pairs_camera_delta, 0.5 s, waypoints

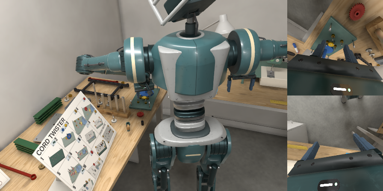R 526 -37 1297, 7 83 55, -100 7 2, 110. L 2 -1 1413, 1 58 81, -98 15 -10, 58. Base. Camera 869, -7 -83 -55

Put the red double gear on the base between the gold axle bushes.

R: position x=+0 y=+0 z=+0 | L: position x=-17 y=+36 z=-44 rotation rx=-0.2 ry=+16.0 rz=+10.3 | base forward=+0 left=+0 turn_left=+0.0
